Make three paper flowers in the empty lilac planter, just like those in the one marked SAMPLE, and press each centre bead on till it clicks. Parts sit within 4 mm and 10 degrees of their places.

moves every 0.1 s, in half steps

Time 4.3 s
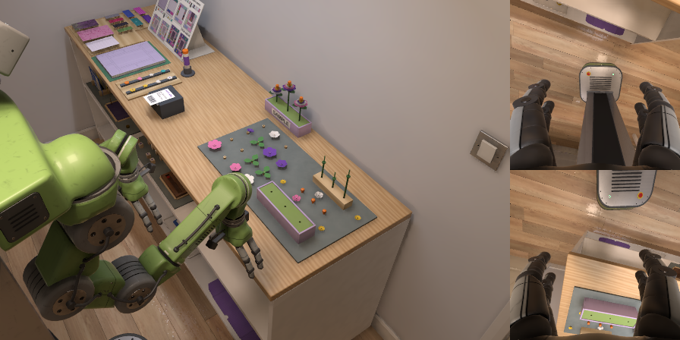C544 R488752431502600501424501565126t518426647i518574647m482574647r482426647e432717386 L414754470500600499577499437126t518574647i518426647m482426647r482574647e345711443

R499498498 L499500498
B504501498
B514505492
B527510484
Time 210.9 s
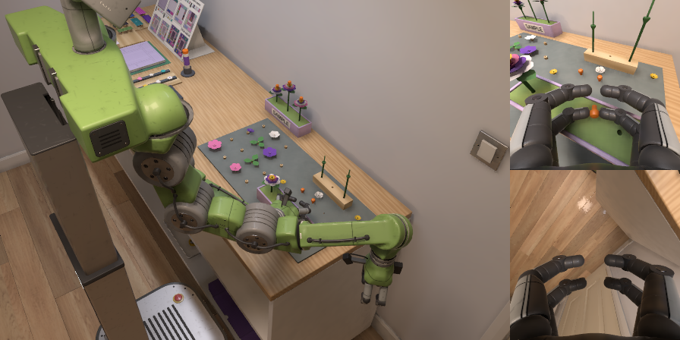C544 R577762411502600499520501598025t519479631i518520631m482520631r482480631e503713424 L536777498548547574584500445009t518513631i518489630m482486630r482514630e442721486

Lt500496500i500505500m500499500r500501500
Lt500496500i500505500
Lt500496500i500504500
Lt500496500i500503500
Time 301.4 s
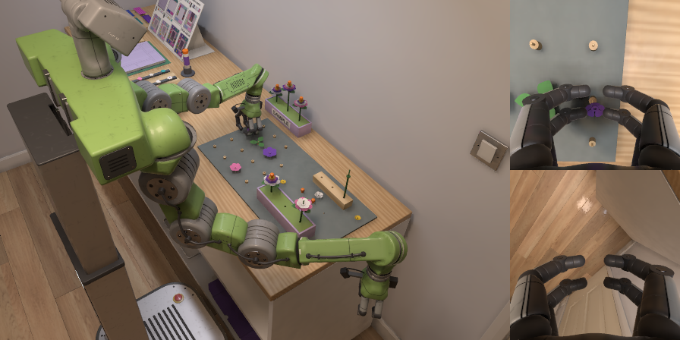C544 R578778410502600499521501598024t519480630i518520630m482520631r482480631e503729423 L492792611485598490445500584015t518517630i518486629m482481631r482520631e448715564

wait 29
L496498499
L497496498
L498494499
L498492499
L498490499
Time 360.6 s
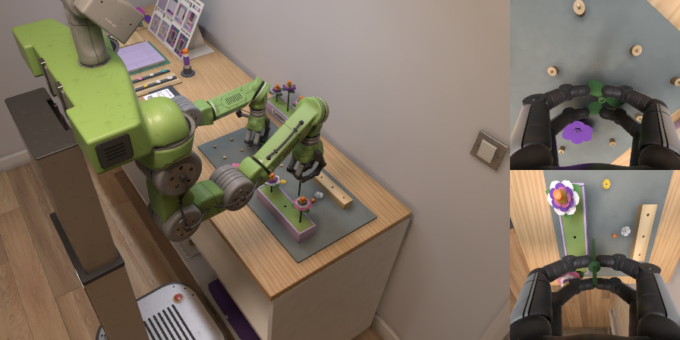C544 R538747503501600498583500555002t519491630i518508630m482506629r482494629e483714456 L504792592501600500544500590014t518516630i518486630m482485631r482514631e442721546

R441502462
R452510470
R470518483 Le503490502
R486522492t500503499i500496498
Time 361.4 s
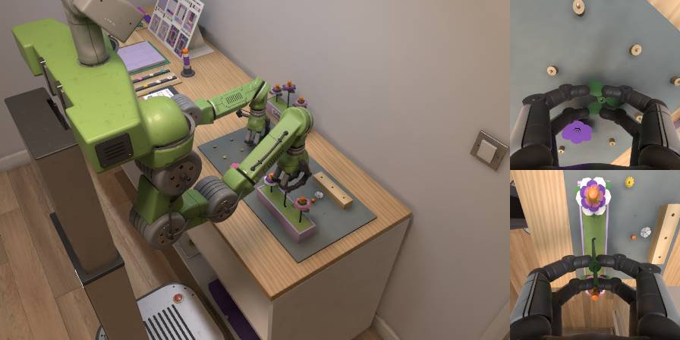C544 R528750497500600497583501555002t519490630i518509631m482507629r482493629e474717450 L504792592501600500544500590014t518516630i518486630m482485631r482514631e442719546

hold
hold
hold
hold
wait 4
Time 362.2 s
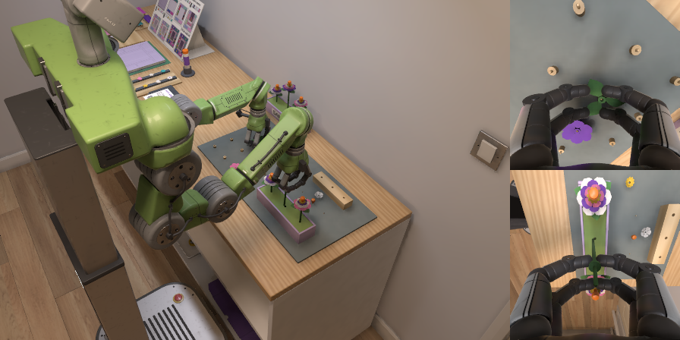C544 R528750497500600497583501555002t519490630i518509631m482507629r482493629e474717450 L504792592501600500544500590014t518516630i518486630m482485631r482514631e442719546

hold
R500500500
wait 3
R498500499
R500500500
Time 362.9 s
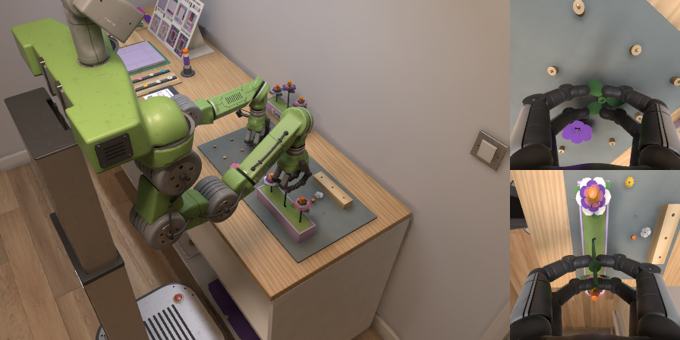C544 R528751497500600497583501555002t519490630i518509631m482507629r482493629e475717450 L504792592501600500544500590014t518516630i518486630m482485631r482514631e442719546

R503502502
R502504504
R500504503
R500502500
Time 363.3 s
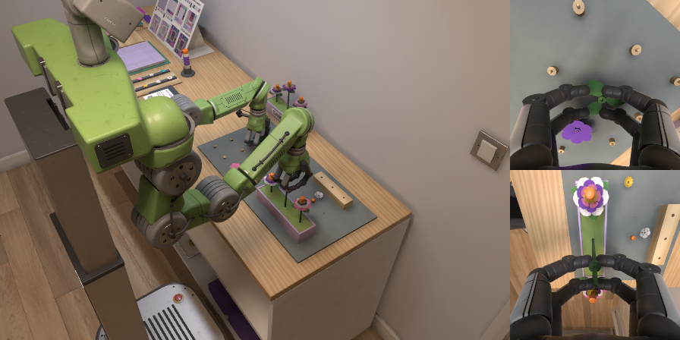C544 R529752498500600497583501555002t519490630i518509631m482507629r482493629e475718451 L504792592501600500544500590014t518516630i518486630m482485631r482514631e442719546

hold
R497500498
hold
hold
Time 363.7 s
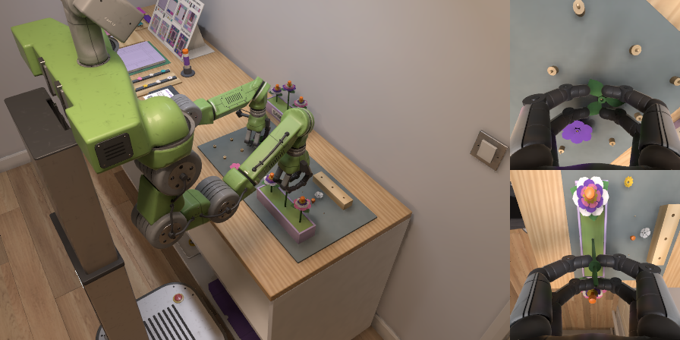C544 R529752498500600497583501555002t519490630i518509631m482507629r482493629e475718450 L504792592501600500544500590014t518516630i518486630m482485631r482514631e442719546

hold
R498500499
hold
R498502499
R500504497e500498500
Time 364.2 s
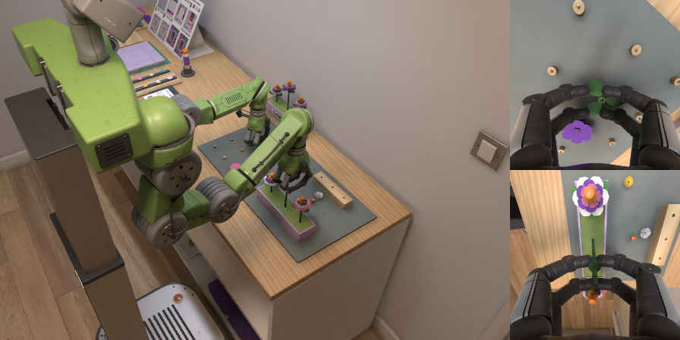C544 R529752498500600497583501555002t519490630i518509631m482507629r482493629e475718450 L504792592501600500544500590014t518516630i518486630m482485631r482514631e442719546

R500506497
R500506497
hold
hold
hold
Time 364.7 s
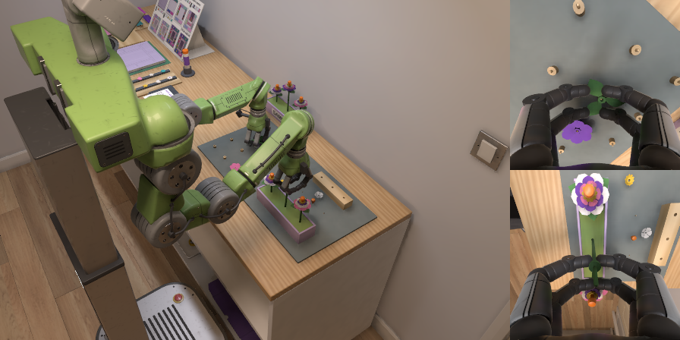C544 R529754497500600497583501555002t519490630i518509631m482507629r482493629e475719450 L504792592501600500544500590014t518516630i518486630m482485631r482514631e442719546

R496502499501500498500e497496498 Le503500502
R494504498
R495506496502500497500
R495508496
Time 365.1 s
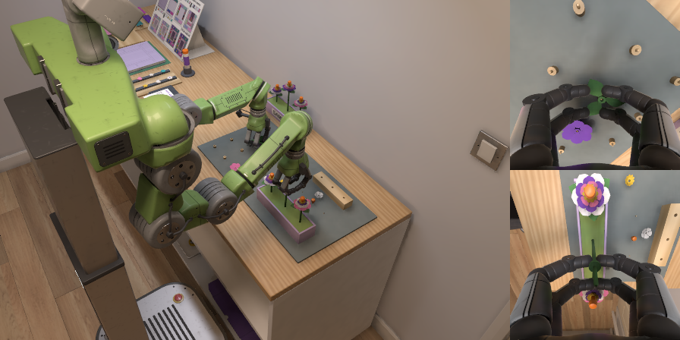C544 R528754497502600498583500555002t519490630i518509631m482507629r482493629e474719449 L504792592501600500544500590014t518516630i518486630m482485631r482514631e442719546

R497512498502500497500e494506495 Le503500502
R497514498
R495514496501500498500
R495512496
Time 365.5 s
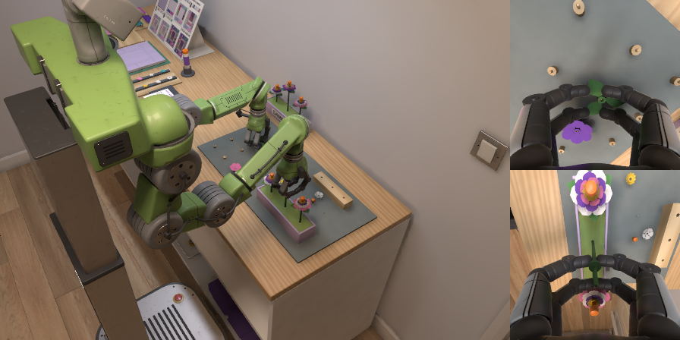C544 R528757497503600499583498555002t519490630i518509631m482507629r482493629e472721448 L504792592501600500544500590014t518516630i518486630m482485631r482514631e442719546

R497514498501500498500
R500512497
R498508499
R498504499
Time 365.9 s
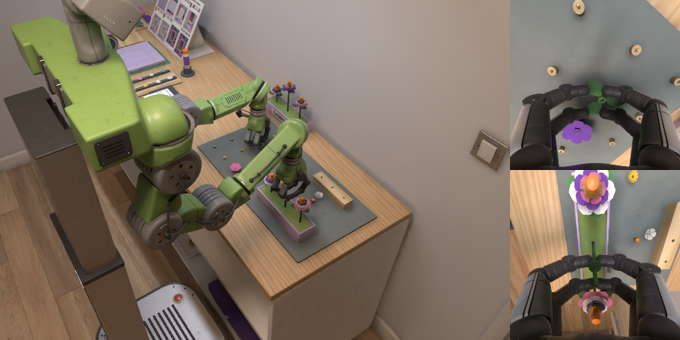C544 R528760497504600500583497555002t519490630i518509631m482507629r482493629e472723447 L504792592501600500544500590014t518516630i518486630m482485631r482514631e442719546

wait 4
Ri500496497m500497499r500502499
Ri500495497r500503499
Rt500503499
Rt500502500i500497499m500498500r500502500
Rt500501500
hold
R497498498i500498499m500499499r500501499
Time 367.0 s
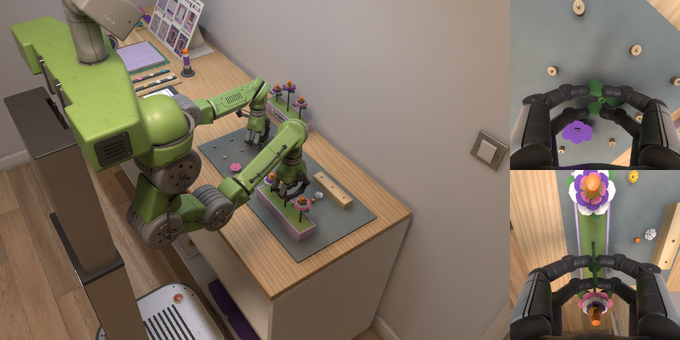C544 R528760497504600500583497555002t519490630i518508630m482506630r482493630e472723447 L504792592501600500544500590014t518516630i518486630m482485631r482514631e442719546

Rt500501500i500499500r500501500
Rt500499500i500501500m500501500r500499500
Ri500501500m500501500
Rt500498500i500502500m500502500r500498500
Rt500498500m500502500r500498500
hold
Rt500500499i500501500m500503500r500497500
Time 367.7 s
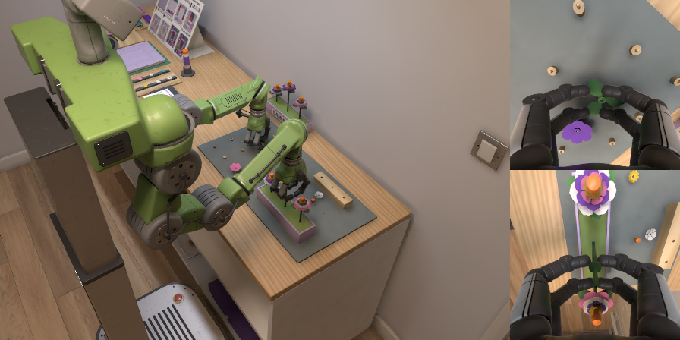C544 R528760497504600500583497555008t519487630i518511631m482509630r482491630e471723447 L504792592501600500544500590014t518516630i518486630m482485631r482514631e442719546

Rt500499500i500502500m500504500r500496500
Rt500493500i500508500m500509500r500491500
Ri500508500m500509500r500491500
hold
